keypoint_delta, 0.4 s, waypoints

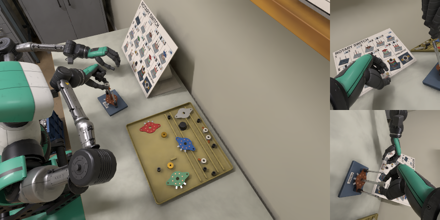R -240 670 602, 65 75 10, -19 3 98, 7, tips 15 31 124, 15 62 125, 7 44 67, -10 42 59, -22 41 54. L -235 728 778, 64 75 -16, -77 63 -14, 20, tips 15 -30 124, 21 -64 125, 4 -65 125, -12 -65 122, -27 -67 109. Base. Camera 806, 2 82 58, 100 -2 0

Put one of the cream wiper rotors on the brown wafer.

R500499501502501495500501503t500499500i500501500m500500500r500499501l500500500 L500500500496502499503496500t500499499i500500500m500501499r500500500 B500500500
